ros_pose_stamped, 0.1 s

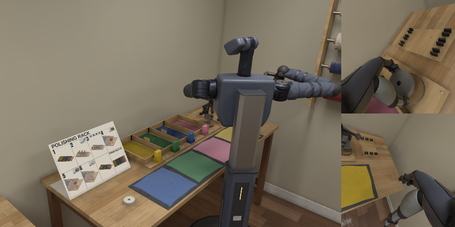R 420 -321 357, 0 0 -100, 100 0 0, 96, tips 15 -12 123, 21 106 124, 4 106 125, -13 107 122, -28 104 102. L 674 40 87, 0 0 -100, -94 -33 0, 65, tips 15 -5 124, 24 -85 125, 6 -85 126, -10 -42 56, -22 -42 51. Base. Camera -1539 505 1009, 92 -7 -38, -6 -100 4
right_pose: {position: {x: 0.4201, y: -0.3211, z: 0.3574}, orientation: {x: -0.707, y: -0.707, z: 0.000, w: 0.000}}
right_gripper: {position: 0.0960}
right_thumb: {thumb_x: 0.0150, thumb_y: -0.0120, thumb_z: 0.1231}
right_index: {index_x: 0.0211, index_y: 0.1057, index_z: 0.1242}
right_middle: {middle_x: 0.0040, middle_y: 0.1062, middle_z: 0.1253}
right_ring: {ring_x: -0.0125, ring_y: 0.1067, ring_z: 0.1216}
right_little: {little_x: -0.0282, little_y: 0.1044, little_z: 0.1022}
left_pose: {position: {x: 0.6741, y: 0.0396, z: 0.0869}, orientation: {x: 0.817, y: -0.577, z: 0.002, w: 0.001}}
left_gripper: {position: 0.0650}
left_thumb: {thumb_x: 0.0153, thumb_y: -0.0051, thumb_z: 0.1244}
left_index: {index_x: 0.0236, index_y: -0.0851, index_z: 0.1253}
left_middle: {middle_x: 0.0063, middle_y: -0.0851, middle_z: 0.1257}
left_ring: {ring_x: -0.0099, ring_y: -0.0425, ring_z: 0.0558}
left_little: {little_x: -0.0217, little_y: -0.0420, little_z: 0.0510}
base: {forward: 0.0000, left: 0.0000, turn_left: 0.000}

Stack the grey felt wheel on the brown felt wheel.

right_pose: {position: {x: 0.4197, y: -0.3206, z: 0.3577}, orientation: {x: -0.707, y: -0.707, z: 0.000, w: 0.000}}
right_thumb: {thumb_x: 0.0149, thumb_y: -0.0119, thumb_z: 0.1231}
left_pose: {position: {x: 0.6745, y: 0.0402, z: 0.0808}, orientation: {x: 0.817, y: -0.577, z: 0.002, w: 0.001}}
left_gripper: {position: 0.0502}
left_thumb: {thumb_x: 0.0159, thumb_y: -0.0269, thumb_z: 0.1226}
left_index: {index_x: 0.0228, index_y: -0.0736, index_z: 0.1250}
left_middle: {middle_x: 0.0068, middle_y: -0.0752, middle_z: 0.1244}
left_ring: {ring_x: -0.0100, ring_y: -0.0424, ring_z: 0.0559}
left_little: {little_x: -0.0211, little_y: -0.0411, little_z: 0.0515}
base: {forward: 0.0002, left: 0.0000, turn_left: 0.000}
